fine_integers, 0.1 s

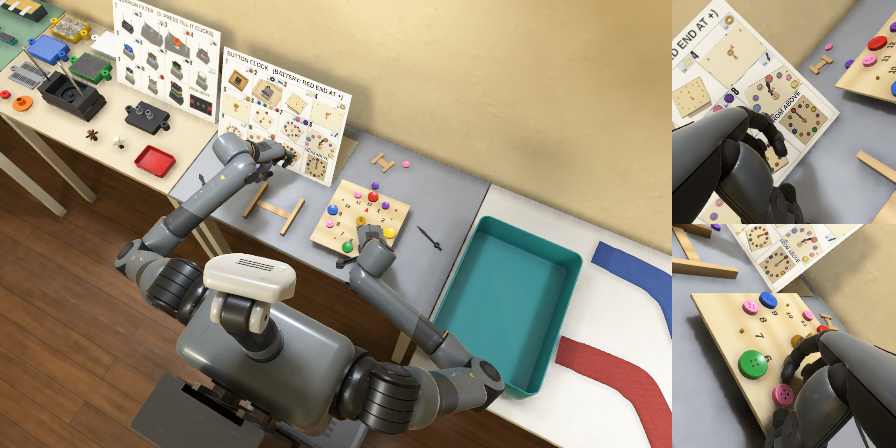R 450 2 42, -1 0 -100, 86 51 -1, 18, tips 17 23 107, 26 70 109, 6 43 72, -13 40 64. L 529 331 109, 0 0 -100, -96 27 0, 18, tips 18 -23 107, 26 -70 109, 6 -44 75, -13 -40 66. Base. Camera -41 -221 1283, 38 24 -89, 48 -88 -4
44977,173,4199,-15479,-27228,44,1756,1713,2255,10729,2607,6986,10856,560,4336,7214,-1316,4024,6431,52942,33065,10876,-18955,24998,22,1768,1769,-2263,10724,2609,-7009,10887,560,-4354,7489,-1312,-4039,6646,0,0,0

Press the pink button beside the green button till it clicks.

44916,58,5086,-15480,-27231,41,1769,1750,2265,10728,2552,7001,10850,560,4336,7514,-1329,3999,6600,52939,33058,10880,-18955,24999,21,1754,1776,-2255,10726,2616,-6948,10961,560,-4341,7424,-1314,-4038,6656,-2,0,0
